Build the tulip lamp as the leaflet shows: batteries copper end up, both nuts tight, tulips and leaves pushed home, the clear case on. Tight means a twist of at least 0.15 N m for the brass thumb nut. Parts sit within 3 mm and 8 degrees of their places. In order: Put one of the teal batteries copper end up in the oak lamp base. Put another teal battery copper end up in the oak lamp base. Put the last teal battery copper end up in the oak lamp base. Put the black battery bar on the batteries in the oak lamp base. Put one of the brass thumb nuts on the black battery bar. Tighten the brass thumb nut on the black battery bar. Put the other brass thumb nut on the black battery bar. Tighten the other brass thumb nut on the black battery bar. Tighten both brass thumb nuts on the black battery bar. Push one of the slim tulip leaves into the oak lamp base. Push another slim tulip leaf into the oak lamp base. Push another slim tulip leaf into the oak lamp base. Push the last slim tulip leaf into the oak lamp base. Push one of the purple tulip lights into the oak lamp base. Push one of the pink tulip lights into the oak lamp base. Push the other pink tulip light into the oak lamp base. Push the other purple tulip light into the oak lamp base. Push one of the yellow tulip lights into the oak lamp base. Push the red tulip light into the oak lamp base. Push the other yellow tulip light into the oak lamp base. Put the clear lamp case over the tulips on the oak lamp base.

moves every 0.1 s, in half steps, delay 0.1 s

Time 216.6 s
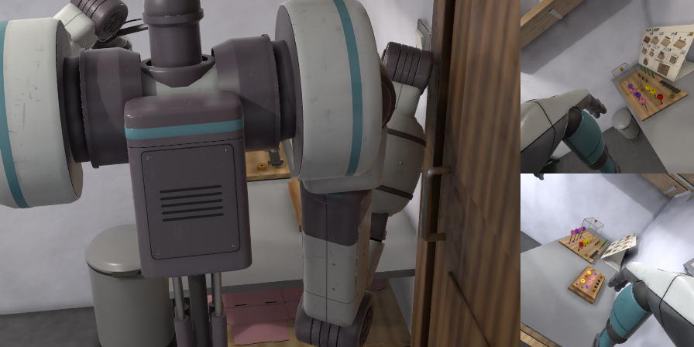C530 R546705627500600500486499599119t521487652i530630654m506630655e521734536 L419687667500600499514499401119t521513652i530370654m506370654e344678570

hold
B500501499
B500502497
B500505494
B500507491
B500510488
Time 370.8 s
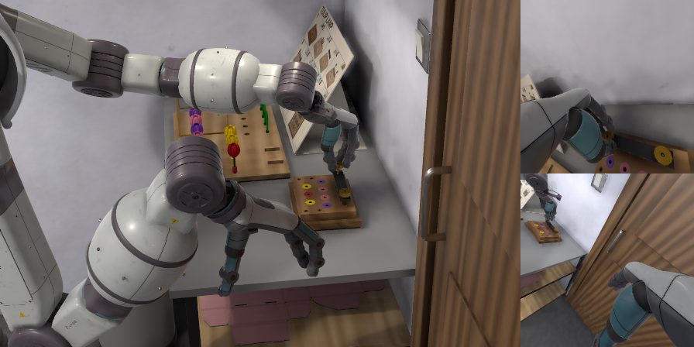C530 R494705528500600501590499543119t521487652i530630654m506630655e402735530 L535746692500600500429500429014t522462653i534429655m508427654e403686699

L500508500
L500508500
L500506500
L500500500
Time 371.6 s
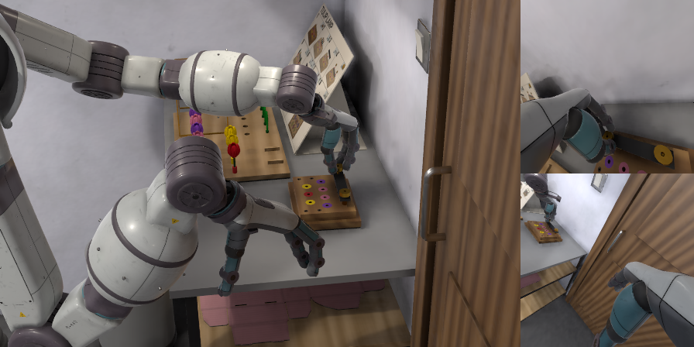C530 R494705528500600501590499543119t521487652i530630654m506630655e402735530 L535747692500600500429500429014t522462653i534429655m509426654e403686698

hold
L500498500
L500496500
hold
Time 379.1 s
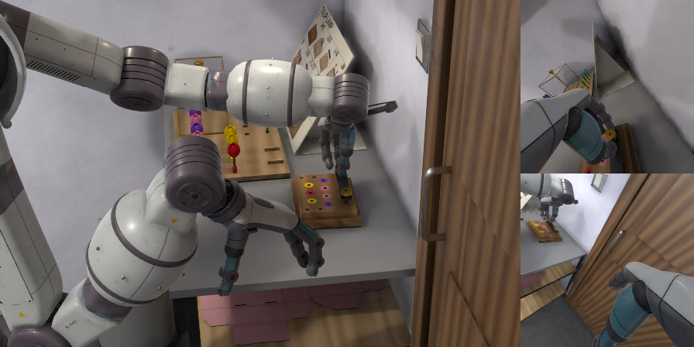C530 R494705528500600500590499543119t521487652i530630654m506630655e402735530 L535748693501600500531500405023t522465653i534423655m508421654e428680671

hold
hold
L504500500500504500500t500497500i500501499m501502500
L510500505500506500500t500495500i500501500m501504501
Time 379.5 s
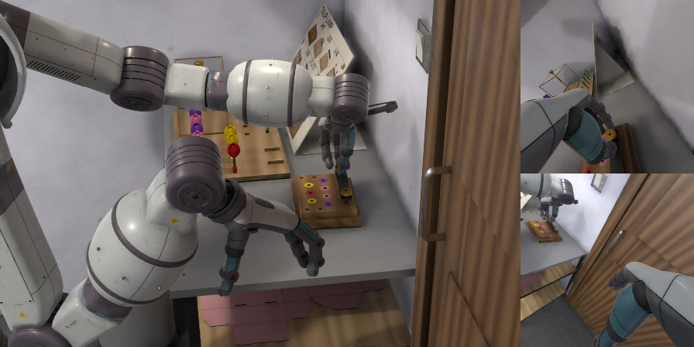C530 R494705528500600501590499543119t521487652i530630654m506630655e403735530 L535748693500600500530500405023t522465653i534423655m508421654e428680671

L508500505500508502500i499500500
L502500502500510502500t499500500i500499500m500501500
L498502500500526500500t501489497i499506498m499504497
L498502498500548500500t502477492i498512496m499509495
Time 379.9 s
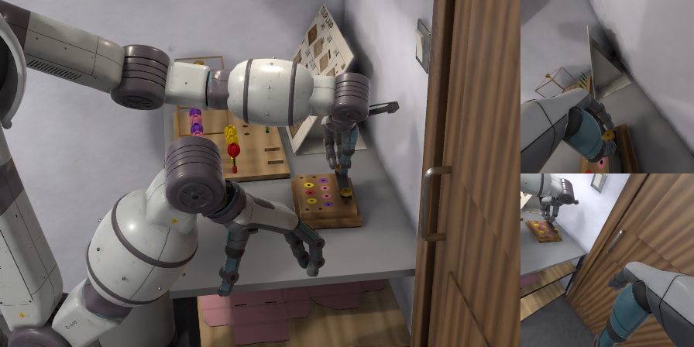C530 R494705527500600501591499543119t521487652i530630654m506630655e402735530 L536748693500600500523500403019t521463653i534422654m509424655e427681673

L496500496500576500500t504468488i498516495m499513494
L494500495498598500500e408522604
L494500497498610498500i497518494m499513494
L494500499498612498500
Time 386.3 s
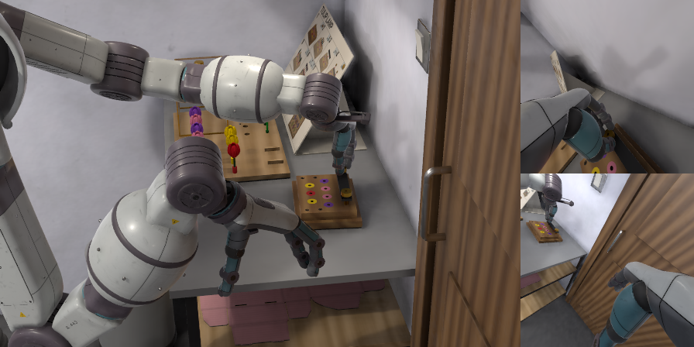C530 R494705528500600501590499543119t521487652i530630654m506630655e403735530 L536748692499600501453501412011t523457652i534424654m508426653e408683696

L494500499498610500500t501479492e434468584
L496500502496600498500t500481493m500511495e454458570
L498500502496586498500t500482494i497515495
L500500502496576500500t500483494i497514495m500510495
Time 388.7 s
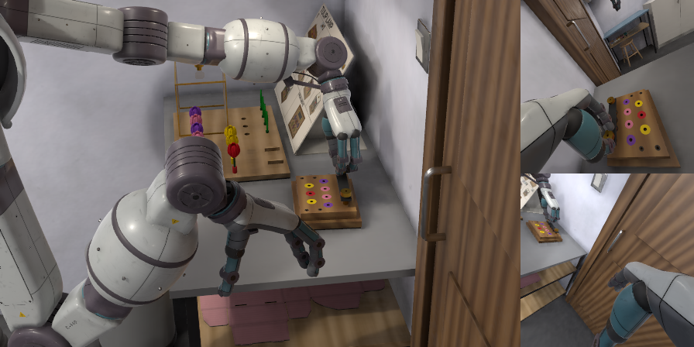C530 R494705528500600501590499543119t521487652i530630654m506630655e402735530 L536748693500600500458500591015t521460652i534424654m508426653e426664690

L498496504500458500500t500499500i500499500m500499500
L496498504498436500500t500501500i500498500m500497500
L496498504498430498500i500498500
L496498502498432496500i500498500
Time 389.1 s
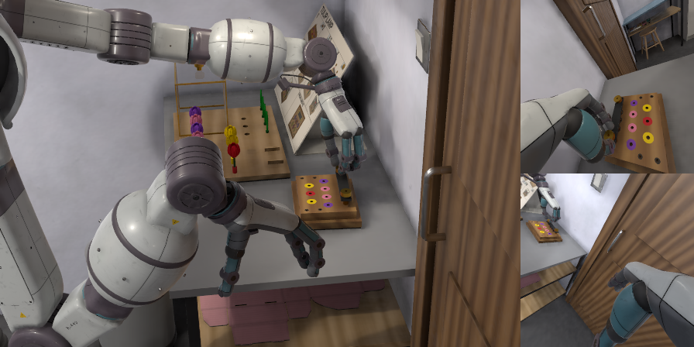C530 R494705527500600501590499543119t521487652i530630654m506630655e403735530 L536747693498600500431499572018t521461652i534422654m508423653e411669704

L498500498498434496500
L498502496498436498500
L498500496498438498500
L498498498500440498500i500501500m500499500
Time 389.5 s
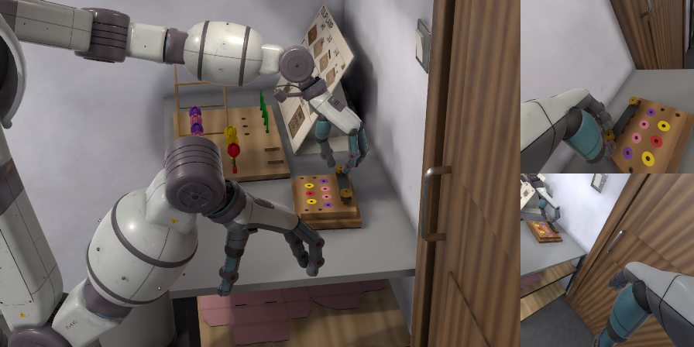C530 R494705528500600501590499543119t521487652i530630654m506630655e403735530 L536747693499600500405499533020t521462652i534420654m508422653e401670712

L498500498500440498500t501501500i499500500
L498500498500438498500t501502500i499500500
L498502498500438498500m500499501
L500502496502430500500i501500500
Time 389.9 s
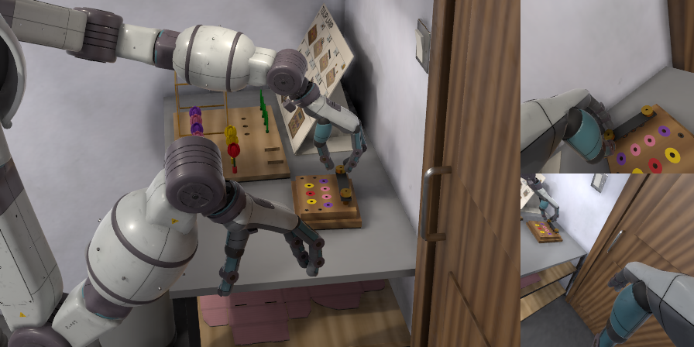C530 R494705528500600501590499543119t521487652i530630654m506630655e403735530 L535747693500600499401500489022t521463652i533420654m508421653e398673712

L500502496502422500500i501500500
L502502496502414500500e532528455
L504502496502400500500
L506504499502386502500
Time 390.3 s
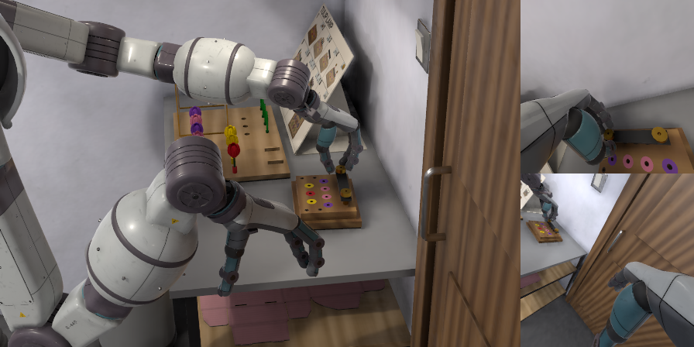C530 R493705528500600500590499543119t521487652i530630654m506630655e403735530 L535747692500600498423499437023t522463652i534420654m508420654e404679703

L506508497502380502500e594514390
L506506499504380504500e605494379
L506500503504390504500i499500500
L502502504504406504500t500500501
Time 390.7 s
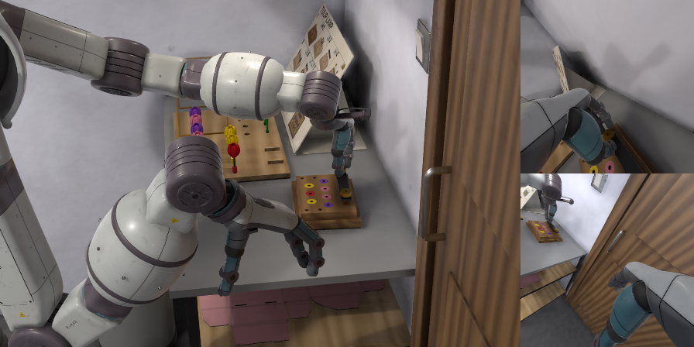C530 R494705528500600500590499543119t521487652i530630654m506630655e403735530 L536748692501600497496497400023t522463652i534420654m508420654e423680681

L500500504506442505500t500501501m501499500
hold
hold
L500498500502500500500
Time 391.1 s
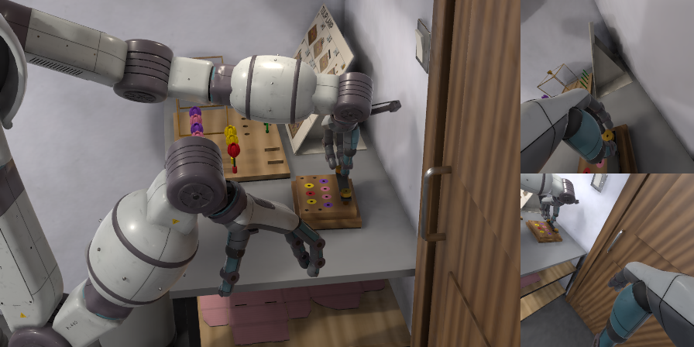C530 R494705527500600500590499543119t521487652i530630654m506630655e403735530 L536748693500600499530499405024t521464653i533420654m509420654e431677671

Li500499500
L500500500t500498500i501501500m500502500
L498502500500502500500t500495500i501504500m500505500
L496502502500506500500i500504500
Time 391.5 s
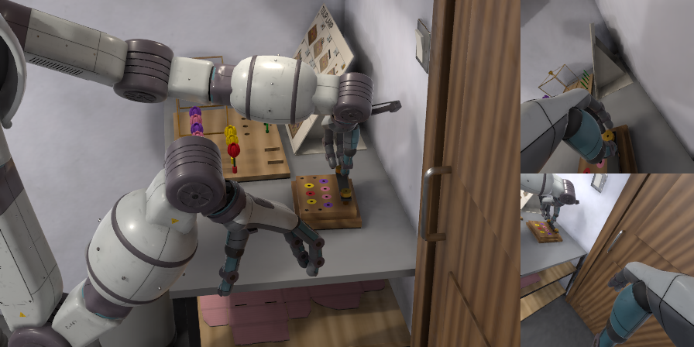C530 R494705528500600501590499543119t521487652i530630654m506630655e403735530 L536748693500600500530500405023t522464653i534420654m509420654e430677671

L498500502500508500500t500498500i500504500m500505500
L498500500500510500500t500495499m500502499
L500500498500526500500t501482495i499507498m499507497
L498500498500548500500t502471490i498511496m499512494e455516558
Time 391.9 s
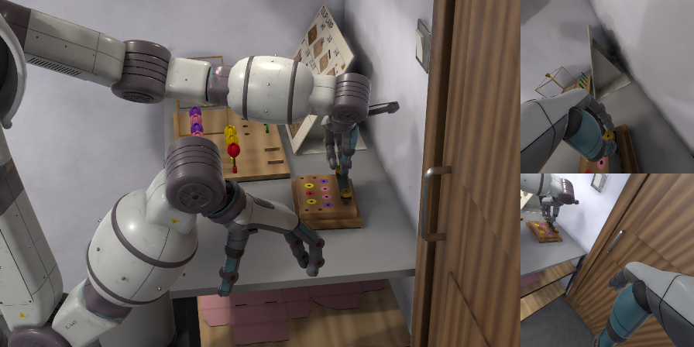C530 R494705528500600501590499543119t521487652i530630654m506630655e403735530 L536748692500600500523500403017t523462654i534424655m509424655e427679675

L496500498500578500500t502472489i498512495m499513494
L494500497498600500500t502474490i498513495m499513494e412512609
L492500499498612500500t501477492i498512496m499512495
L492500501498614498500t501479493i497513496
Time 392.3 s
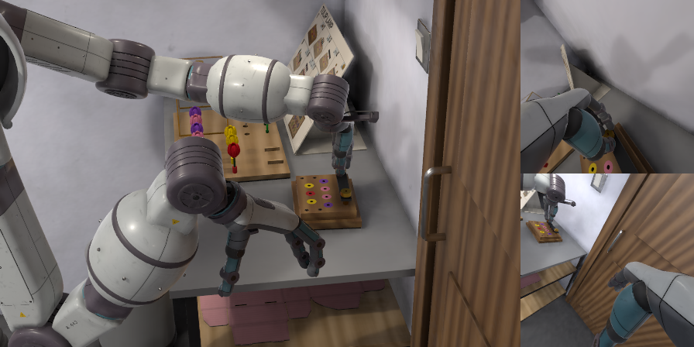C530 R494705528500600501590499543119t521487652i530630654m506630655e403735530 L536748692499600501465500406012t523457652i535424654m508425654e412681694

L494500501498612498500e421478591
L496500502498608498500t501481494i497513496m500510496e442458581
L496500502496594500500t500483494
L498500502496580500500t500484494i498512496m500510496e478462542
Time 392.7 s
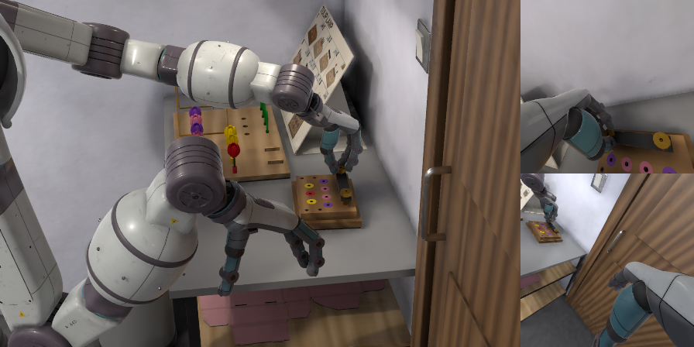C530 R494705528500600501590499543119t521487652i530630654m506630655e402735530 L535748693499600502409500458012t523457653i534423655m508425654e400674710

L498502502496570500500t500485495m500509496
L500500502496564500500t500486495
L500500502496562500500i498511497m500509497
L500500502498560498500
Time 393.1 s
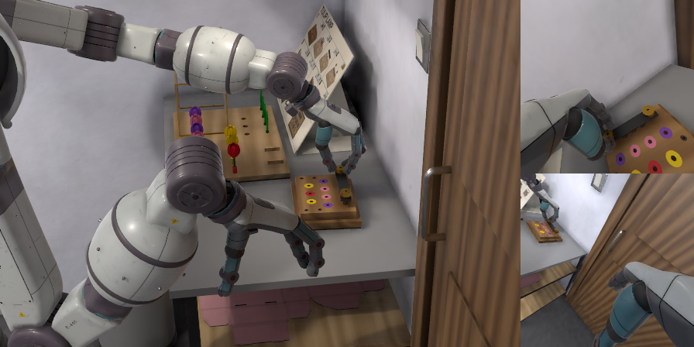C530 R494705528500600501590499543119t521487652i530630654m506630655e402735530 L535748693499600501400499507012t522457653i534424654m508425654e400668713

L500500502498558498500
L500500502498558500500
L500502502500562502500
L500502502500566502500t501486496
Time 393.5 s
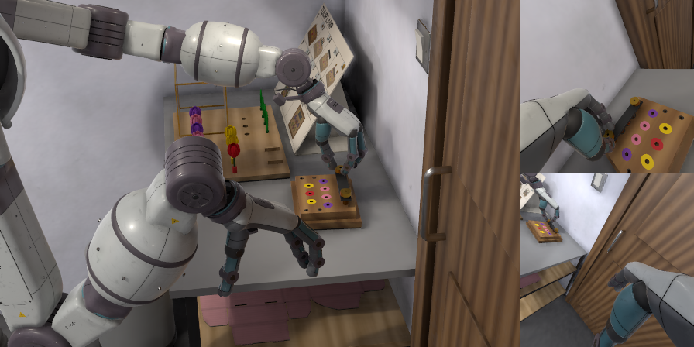C530 R494705528500600500590499543119t521487652i530630654m506630655e402735530 L536748693500600500412500548012t521458652i534425655m508425654e406669709

L502502504500568502500t501487496i498509497m500508497
L502502502500566502500
L502502500502562500500m500507497
L502502498502552502500t501487496
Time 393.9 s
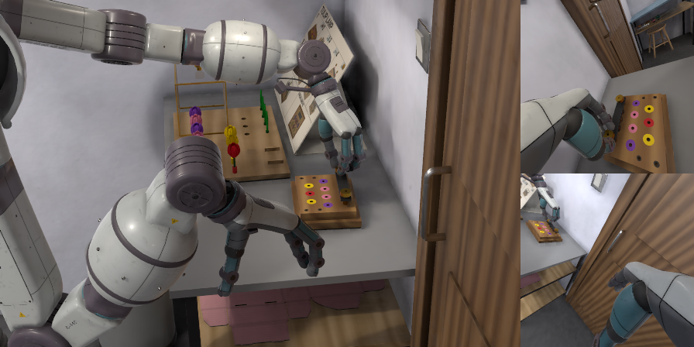C530 R494705527500600500590499543119t521487652i530630654m506630655e402735530 L536748693501600499445501583012t522458653i534425655m508426654e421666696

L502502498502530502500
L500502498
L500500498502502502500
L500500500t501485495
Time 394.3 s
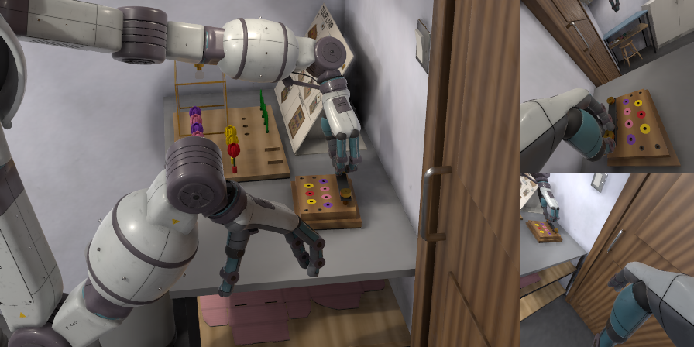C530 R494705527500600501590499543119t521487652i530630654m506630655e402735530 L536748693501600500461501592013t521459653i534426654m508426654e428663688

hold
Lt501489497i499506498m500505498
L500500498500496500500t500497499i500502499m500501499
L500498498500492500500t500501500i500499500m500499500
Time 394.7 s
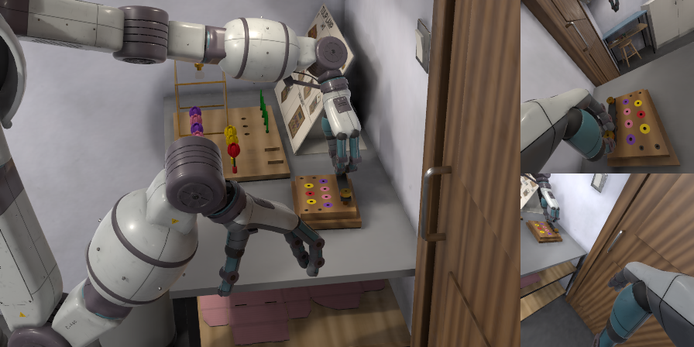C530 R494705528500600501590499543119t521487652i530630654m506630655e402735530 L536748693500600500461500592013t521459653i534426654m508426654e428663689

L498498500500486500500
L498496502500476500500i500498500m500499500e457512548
L498496504500454500500t501500500m500499500
L498496504498436500500t500503500i500496500m500496500
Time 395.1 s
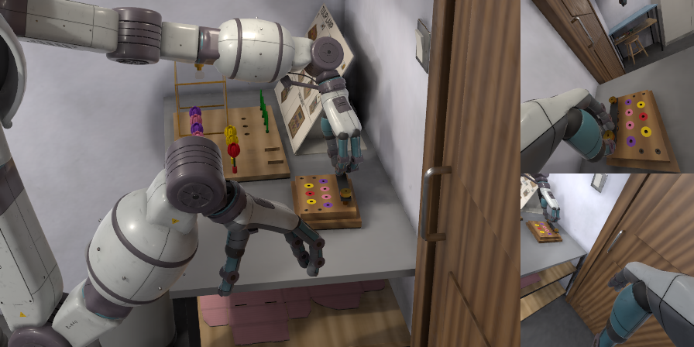C530 R494705528500600501590499543119t521487652i530630654m506630655e403735530 L536747693499600501449499586017t521461653i534424654m508424654e419666698

L496498502498428498500i500496500
L498498500498430496500i499496500
L498500496498436496500t500501500i500499500
L498500496498440498500m500499500
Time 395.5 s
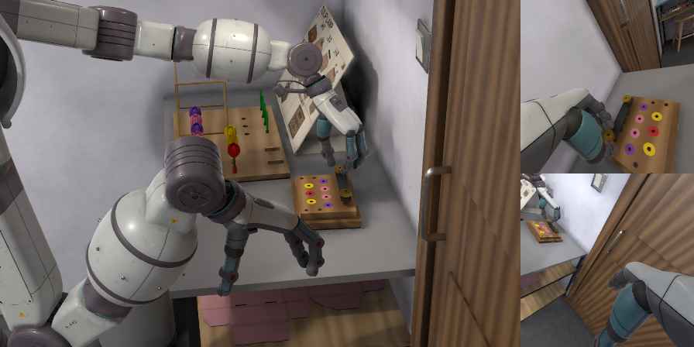C530 R493705528501600501590499543119t521487652i530630654m506630655e403735530 L535747693499600500414499551023t521464653i534419654m508421654e405668710

L498498498498442498500
L498498500500442498500t500501500m501499500
L498500500500444498500i499500500
L498500496500442498500
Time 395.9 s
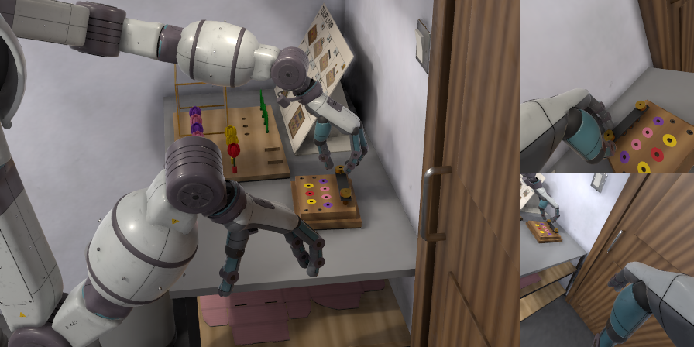C530 R494705528500600501590499543119t521487652i530630654m506630655e402735530 L535747693499600500401499511024t521464653i534420654m509420654e400668714

L498502496500436500500
L500502498502430500500
L502500498502422500500
L502502496502410500500e536528453
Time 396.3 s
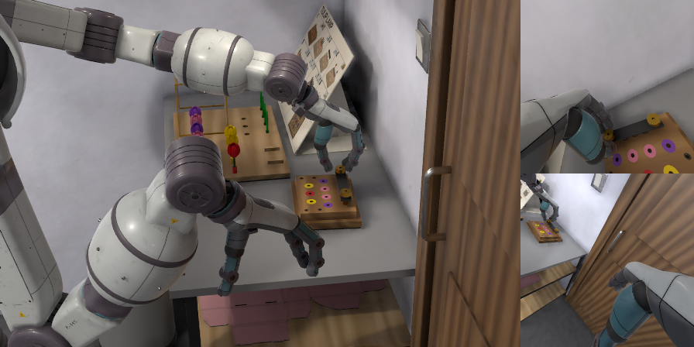C530 R494705528500600501590499543119t521487652i530630654m506630655e402735530 L535747693500600499407499464025t521465653i533420654m509419654e400674710

L504500498502400500500
L504502498504396502500
L504506496502394504500e581516407
L504506496502394504500
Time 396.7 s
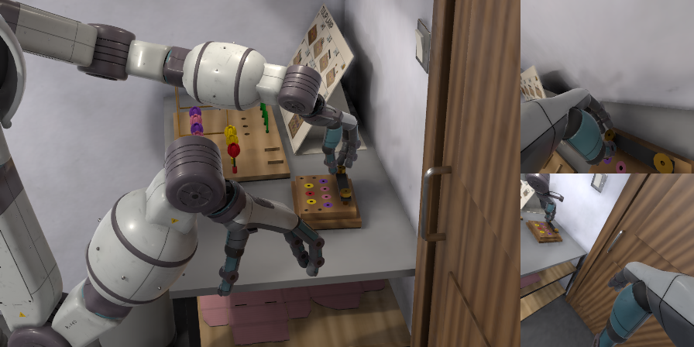C530 R493705528500600500590499543119t521487652i530630654m506630655e403735530 L535747692501600498453499412025t521465653i533420654m509419654e412679695

L504504502504398504500
L502504502504408504500
L500500502504430504500
L500500500504462504500
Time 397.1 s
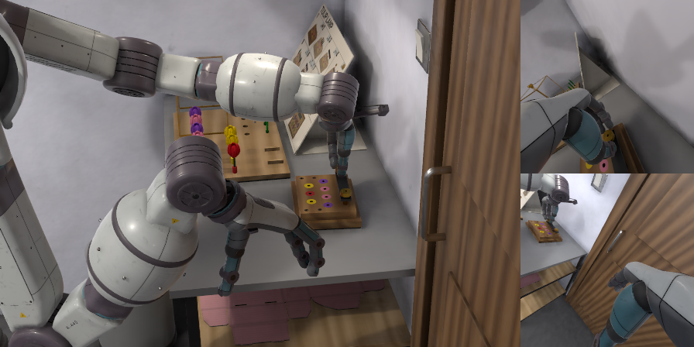C530 R494705528500600500590499543119t521487652i530630654m506630655e403735530 L536748693501600498521498402025t521465653i533420654m509419654e428677675

L498500500
hold
hold
hold
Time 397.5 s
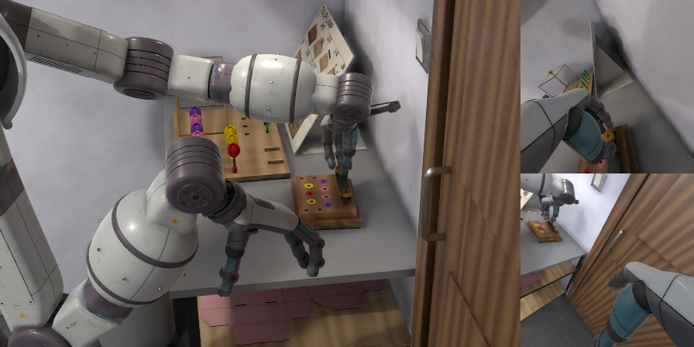C530 R493705528500600501590499543119t521487652i530630654m506630655e403735530 L536748693500600500531500405025t521465653i533420654m509419654e431676673

hold
L502500500
L502500500
hold
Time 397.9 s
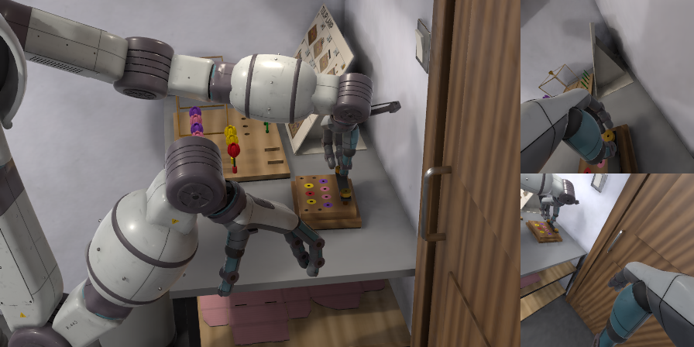C530 R494705528500600501590499543119t521487652i530630654m506630655e403735530 L536748693500600500530500405025t521465653i533420654m509419654e431675672

hold
L502500500500502500500e499494506
L502500498500506500500t501496500i500503500m500504500e497496508
L502500498500508500500i500504500
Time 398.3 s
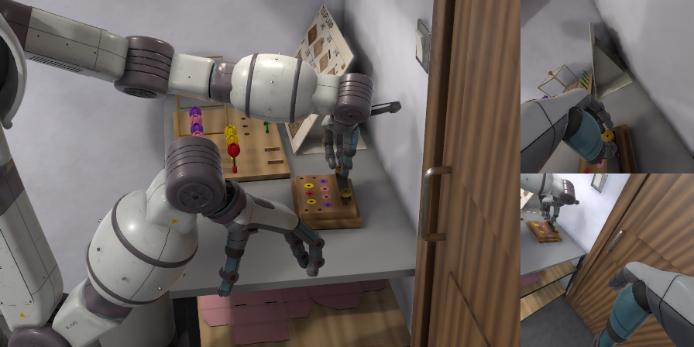C530 R494705528500600501590499543119t521487652i530630654m506630655e403735530 L536748693500600500529500404024t521464653i533420654m509420654e431675673

L500500500500510500500t500496500m500505500
L500500498500526500500t500496500i500504500m500499500
L500500498500548498500t500501500i500499500m500501500
L496502496498578498500t501489497i499504499m499506498e428520590
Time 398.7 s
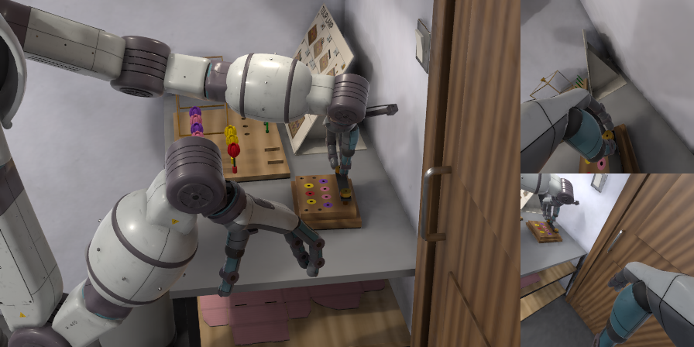C530 R494705527500600501590499543119t521487652i530630654m506630655e403735530 L537748692500600501509501400018t522461653i533424655m509421655e426677679

L492502497498600500500t502478492i498510496m499513494
L492500497498612500500t503469488i498515495m499516493e407498614
L492500499498614498500e412488607
L494500501498612498500i498515495m499515494e421478593
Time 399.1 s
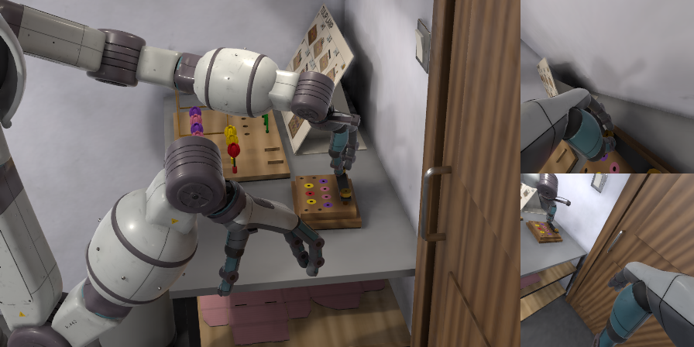C530 R493705528500600501590499543119t521487652i530630654m506630655e402735530 L536748692499600501438500422012t524456652i534424654m508424654e408677701

L496500504498608498500t500474489e441462577
L498502504496594498500t500475490
L500500504496578500500t499477491e480462538
L500504502496568500500t499481493i498513495m501513494
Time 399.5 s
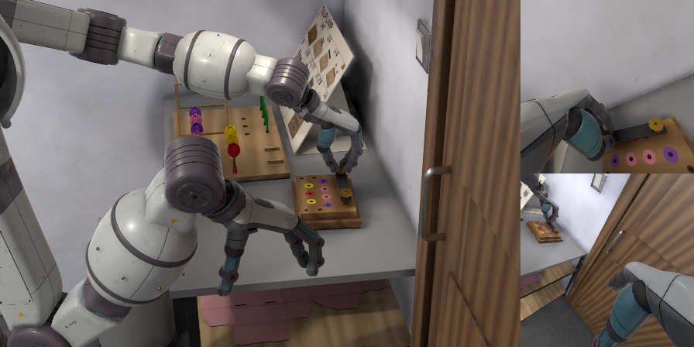C530 R493705528501600501590499543119t521487652i530630654m506630655e402735530 L536747692500600501402500479001t522449649i533428653m507425654e400669713

L500508504496562500500t502485494i499509497
L500508504498560500500t503487496i499506498m501511495
L502508504498558500500t503490497i499504499m500510496
L502508504498556500500t502492497i499503499m500509496
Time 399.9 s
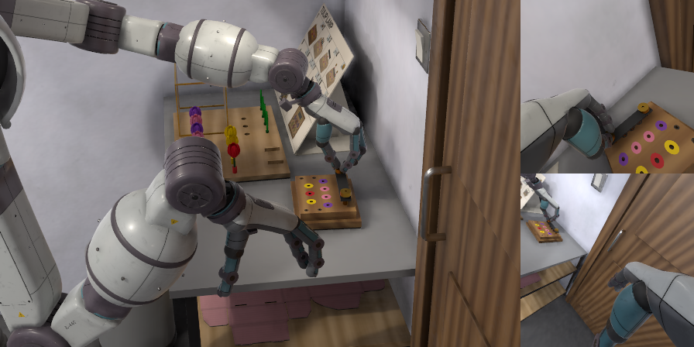C530 R493705527500600501590499543119t521487652i530630654m506630655e402735530 L536747693500600500403500523001t521449650i533430653m509425654e402665714

L502510504498556500500t502495498i499502499m500508496
L502510504500560500500t501497499i499501500m500507497
L502510504500564500500t501498499m500506497
L502510504500566502500t501498500i499500500
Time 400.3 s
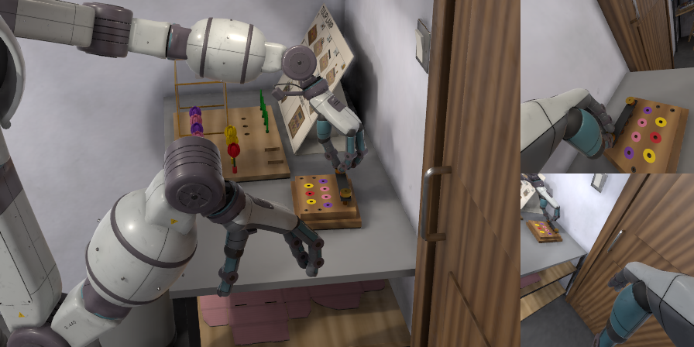C530 R493705527500600500590499543119t521487652i530630654m506630655e402735530 L536747693501600500421501562001t522449650i533430653m509425654e408667708

L502510502502564502500
L504512500502560502500
L504512500502556502500i500501500
L502512498500538502500
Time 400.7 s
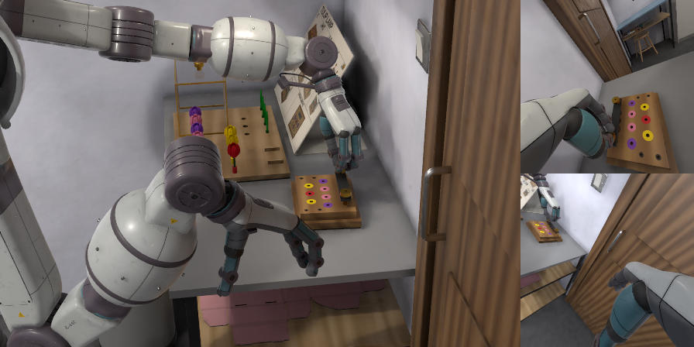C530 R493705527501600500590499543119t521487652i530630654m506630655e402735530 L536746693501600500455501589002t523450650i533429653m509426654e424664693

hold
L500512500
Lt500497499m499504499
Lt500498499
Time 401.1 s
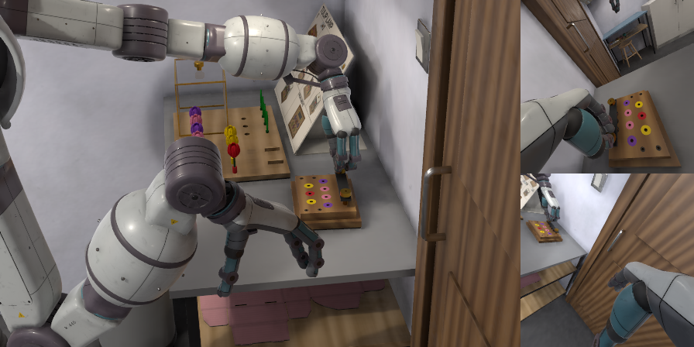C530 R493705527500600501590499543119t521487652i530630654m506630655e402735530 L536746693500600500461500592002t522451651i533430653m509427653e429662688

L500512500500498500500t500501500i500498500m500502499
L500510500500494500500t499507501i500494501m500497500
L500508500500488500500t499513503i501490502m500493501
L500506502500480500500t499514503i501490502m500492501e467510537
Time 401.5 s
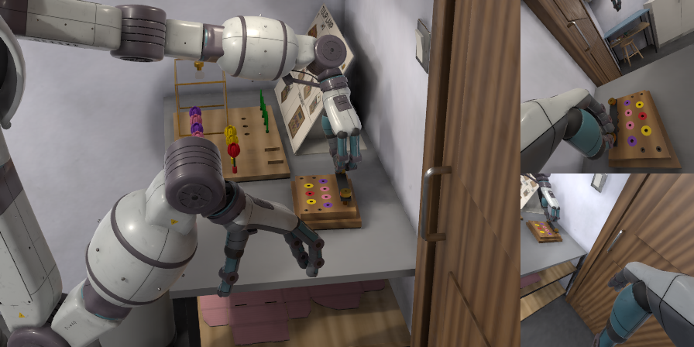C530 R493705527500600501590499543119t521487652i530630654m506630655e402735530 L536746692500600500458500591007t522452650i533425654m509425654e426663691

L498506504500460500500t499515503
L495506508498438500500t499516503
L493506505496428500500t499512502
L498496500496430498500t500502500e428502568
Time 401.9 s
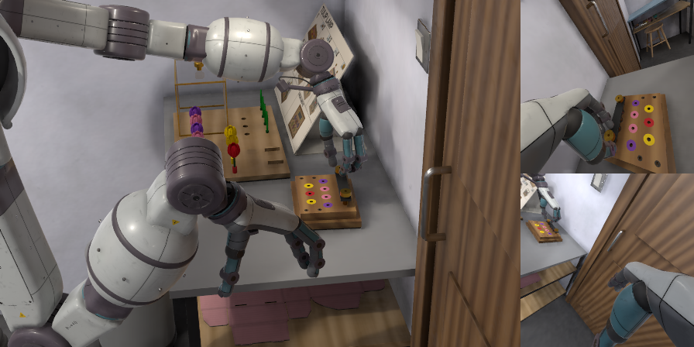C530 R494705528500600501590499543119t521487652i530630654m506630655e403735530 L536747694499600501427498568029t521469654i534419655m509419654e412667705

L498496496498434496500t500497499
L499502494498440498500t500495499
L500500496498442498500e466500525
L500500498498442498500t500498500
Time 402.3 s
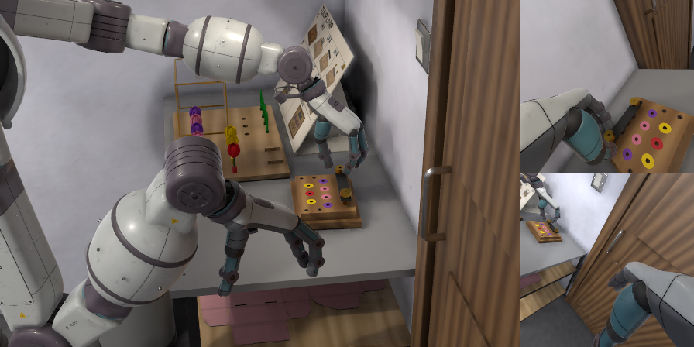C530 R494704527501600501590499543119t521487652i530630654m506630655e403735530 L536746693499600500405499530026t521466653i534419655m509419654e403665714

L496504498498444498500
L498502496500444500500
L498502496500438500500
L500502498500432500500
